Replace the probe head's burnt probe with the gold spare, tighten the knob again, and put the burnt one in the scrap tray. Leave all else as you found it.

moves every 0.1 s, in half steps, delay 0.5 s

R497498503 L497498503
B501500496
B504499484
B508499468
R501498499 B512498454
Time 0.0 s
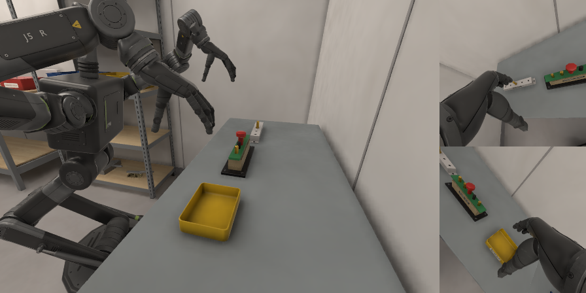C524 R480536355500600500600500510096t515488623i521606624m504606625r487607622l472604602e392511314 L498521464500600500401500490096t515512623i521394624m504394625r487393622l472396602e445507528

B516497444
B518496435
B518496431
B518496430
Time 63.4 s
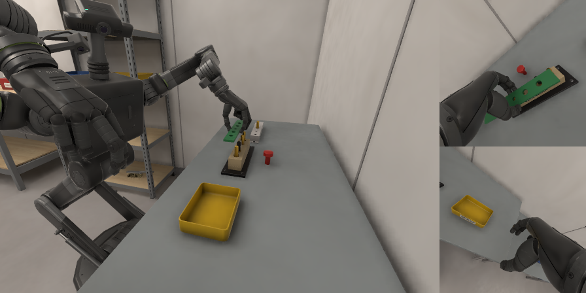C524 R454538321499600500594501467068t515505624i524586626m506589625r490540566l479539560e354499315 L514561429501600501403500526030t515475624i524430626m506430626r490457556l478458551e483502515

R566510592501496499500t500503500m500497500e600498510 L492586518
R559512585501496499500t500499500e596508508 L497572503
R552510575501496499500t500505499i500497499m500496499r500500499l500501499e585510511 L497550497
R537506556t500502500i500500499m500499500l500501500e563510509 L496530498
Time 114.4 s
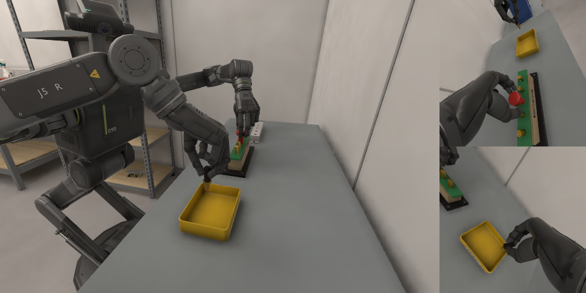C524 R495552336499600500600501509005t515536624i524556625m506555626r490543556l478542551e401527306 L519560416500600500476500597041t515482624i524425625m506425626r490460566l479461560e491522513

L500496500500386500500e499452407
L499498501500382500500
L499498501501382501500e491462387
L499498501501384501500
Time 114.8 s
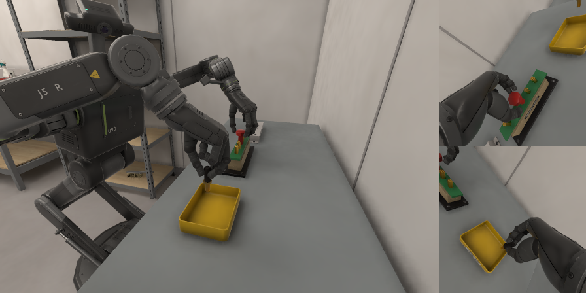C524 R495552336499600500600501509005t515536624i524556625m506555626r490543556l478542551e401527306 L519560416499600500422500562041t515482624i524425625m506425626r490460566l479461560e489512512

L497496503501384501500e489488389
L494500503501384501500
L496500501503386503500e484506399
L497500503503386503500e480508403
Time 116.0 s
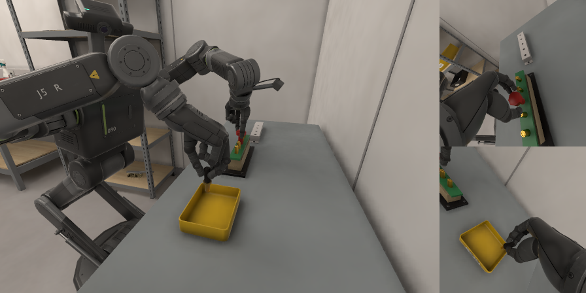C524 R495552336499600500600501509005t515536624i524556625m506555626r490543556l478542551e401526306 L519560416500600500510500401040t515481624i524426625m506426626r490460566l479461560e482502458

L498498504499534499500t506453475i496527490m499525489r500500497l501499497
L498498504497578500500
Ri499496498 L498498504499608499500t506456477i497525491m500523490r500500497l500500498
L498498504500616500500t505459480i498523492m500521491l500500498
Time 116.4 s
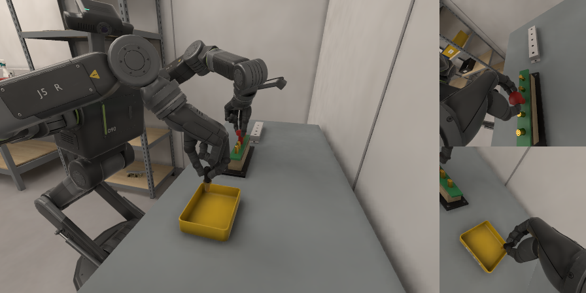C524 R495552336499600500600501509005t515536624i524556625m506555626r490543556l478542551e401526306 L519560416500600500520500402028t515474624i524431625m506431624r490460564l479461558e480502454

L500500503500616500500t504462483i498521494m500518493r500499497l500500498
L500498503500616500500t503464484i497519494m500517493l500499498e516488595
L500498503499616499500t503466486i497518495m501516494r500499498
L500500503499616499500t503468487m501515494r500499499l500499499
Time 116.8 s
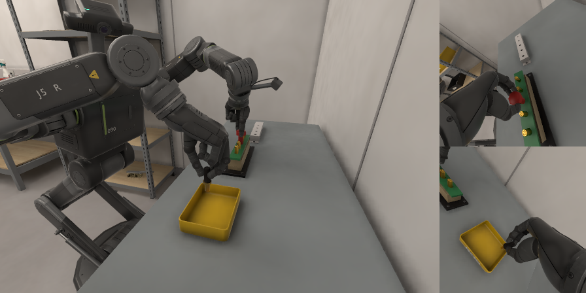C524 R495552336500600500600501509005t515536624i524556625m506555626r490543556l478542551e401526306 L519560416500600499488499401027t515473624i523431625m505432624r490460561l479460555e480499458

L500500503499616499500t503469488i498517495m501515495r500499499l500499499e510512609
L500500500500616500500t502470489i498516495m500514495
L500500500500616500500t502471489r499499499e510538606
L499500501500616500500t502471490i498515496r499499499
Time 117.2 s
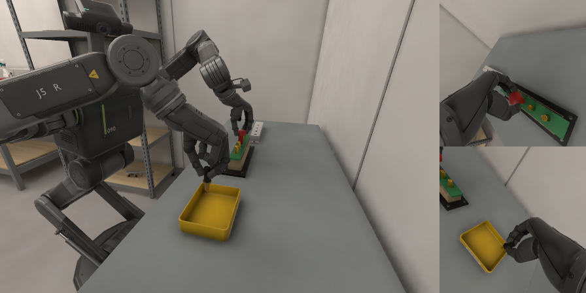C524 R495552336500600500600500509005t515536624i524557625m506555626r490543556l478542551e401526306 L519560416499600500420499440027t515474624i524431625m505432625r490459558l479459552e481492473

L499500501497610500500t503470489
L499500501497600500500t503468488i498517495m500515494r500499500e511556555
L497500500497594500500
L499500499500592500500t504467487m500516494e526582519
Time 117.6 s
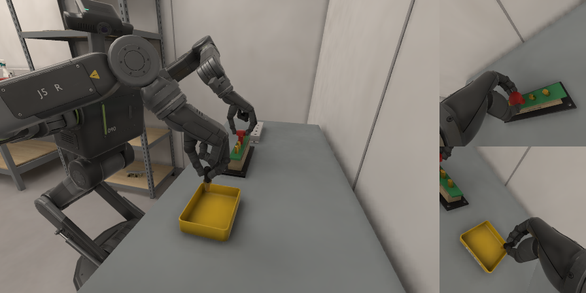C524 R495552336499600500600501509005t515536624i524557625m506555626r490543556l478542551e401527306 L519560416500600500401500515028t515474624i523431625m506432625r490458556l478458551e484495495

L499498499500594500500e535604499
L497498500500600500500e539614474
Rt499510497i499496499m499494497 L497500500500608500500
L497500500499614501500
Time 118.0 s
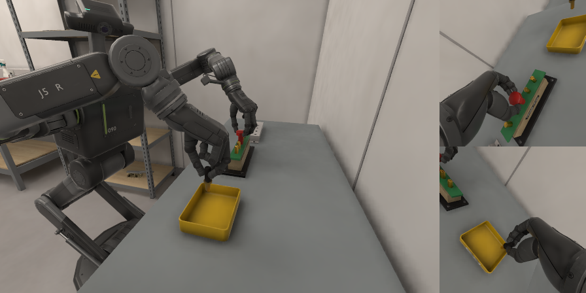C524 R495552336499600500600501509005t515536624i524557625m506555626r490543556l478542551e401526306 L519560416500600500436500577028t515474624i523431625m506432625r490457556l478458551e486505512

L496500498499614501500t502470489i498515495m500513495
L494498500499584501500t500486496i499507498m500506498
L494498500501542501500t500501500i500499500m500500501
Lt500501500m500499500
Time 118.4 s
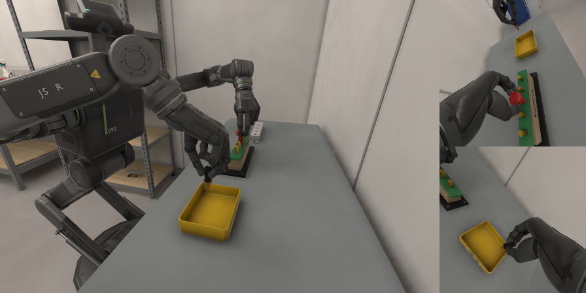C524 R495552336499600500600501509005t515536624i524557625m506555626r490543556l478542551e401527306 L519560416500600500497500600027t516474624i523431625m506432625r490457556l478458551e491523512

Lt500501500i500498500m500498500
Lt500501500i500498500m500498499
Lt500502500i500496500m500496500
Lt500505500i500496500m500495500r500501502l500502504
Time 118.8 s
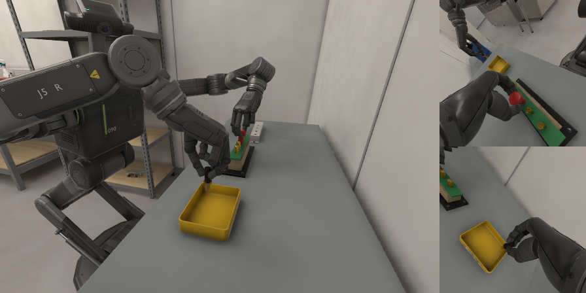C524 R495552336499600500600501509004t515537624i523557625m506555626r490543556l478542551e401526306 L519560416500600498557501582029t516475624i523431625m506432625r490457556l478458551e496531498

Lr500502506l500501503
L499498501500486500500t500502500r500501504l501502506
L500498503500446500500l501500503
L498498504500410500500t500499500r500500502l500500503e485486575
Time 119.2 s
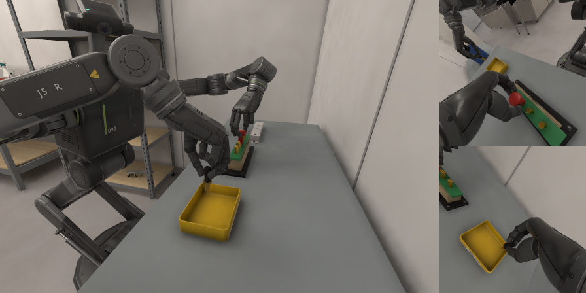C524 R495552336499600500600501509004t515537624i523557625m506555626r490543556l478542551e401526306 L519560416500600499559501581034t515478624i524429625m506430625r490457556l478458551e496531497

L497498506499394499500l500500502
L497498503499394499500r500500502
L499498501497396500500r500500502
L499496499499400501500r500500502l501500501e484452521
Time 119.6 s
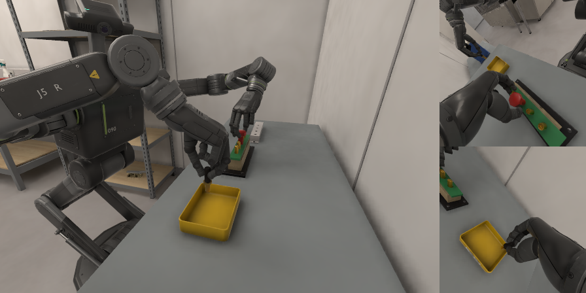C524 R495552336499600500600501509004t515537624i523557625m506555626r490543556l478542551e401526306 L519560416500600500553500585042t515482624i524425625m506425625r490459561l478460556e496531497

L497496500499400501500r500500502
L497496500500398500500
L499498501500396500500r500501501l500501501
L499498501500392500500r500501501e503452434
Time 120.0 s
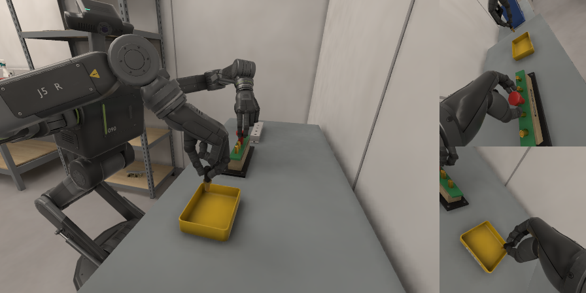C524 R495552336499600500600501509004t515537624i523557625m506555626r490543556l478542551e401526306 L519561416500600500485500599041t515482624i524425625m506425625r490459563l478460558e492527511

L499498501500386500500
L499496501500384500500
L499498501501382501500e501470391
L497498500501382501500e494470387
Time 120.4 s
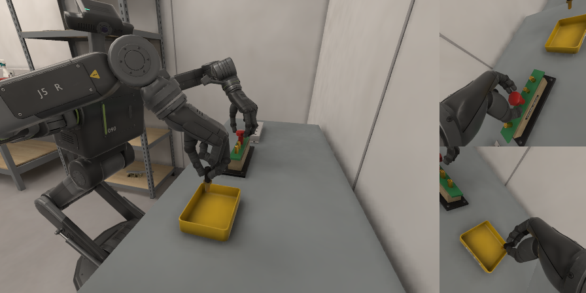C524 R495552336499600500600501509004t515537624i523557625m506555626r490543556l478542551e401526306 L519560416499600500426500567041t515481624i524425625m506425625r490459565l479460559e490518513

L497498500503384500500e477454383
L496498501503384500500e465448385
L497496503501382501500e469472392
Re499496501 L497496503501384501500e475498405
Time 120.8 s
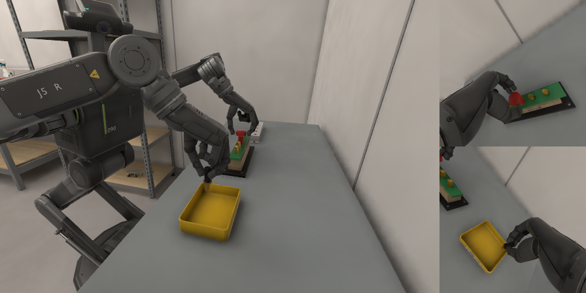C524 R495552336499600500600501509004t515537624i523557625m506555626r490543556l478542551e401526306 L519560416500600498400499497041t515481624i524425625m506425625r490460566l479461560e491510499

L498498504500386503500e485516412
L498500504501386501500e481518416
L497498503500406500500t500495500i500504500m500504500e475506430
L497496500500446500500t500490500i500510500m500510500
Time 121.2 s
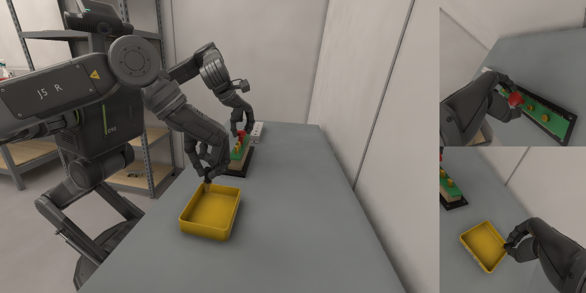C524 R495552336499600500600501509004t515537624i523557625m506555626r490543556l478542551e401526306 L519561416500600499432500427041t515481624i524425625m506425625r490460566l479461560e487501477

L499494501499480499500t500490498i500504499m500504499r500500499l500499499
L498498504500494500500t500501500i500499500m501500500r500500501
Lt501483496i499509498m500508497r500500499e497502491
L497498503500498500500t504464487i498519495m500518494r500500497l501500497
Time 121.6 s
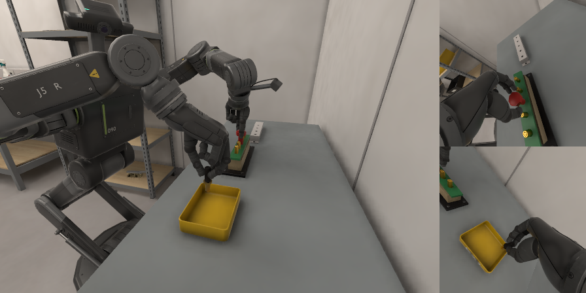C524 R495552336500600500600501509004t515537624i523557625m506555626r490543556l478542551e401526306 L519561416499600500504500400041t515481624i524425625m506425625r490460566l479461560e483502460

L497498503500518500500t507451474i497527491m499525489
L498498504499560501500m499523489r500500497e502480528
L498498504499598499500t506451473i496527490m498525488r500500497l501500498
L500498503499614499500t505453475i496526490m498524489l501499498
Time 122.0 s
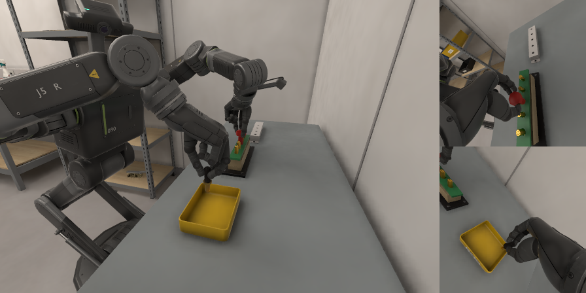C524 R495552336499600500600501509004t515537624i523557625m506555626r490543556l478542551e401526306 L519560416500600500520500402033t515477624i524429625m506430625r490460566l478461559e481502455

L498498504500616500500t505457479i496524492m501522491r500500497l500500498e497458572
L500498506500618500500t503462483i496521493m505516493r500500497l500500498e511478589
L503498503499616499500t502467486i495518494m503515494l500500498
L503500500499616499500t501471490i495516496m500513495r500499498l500499498
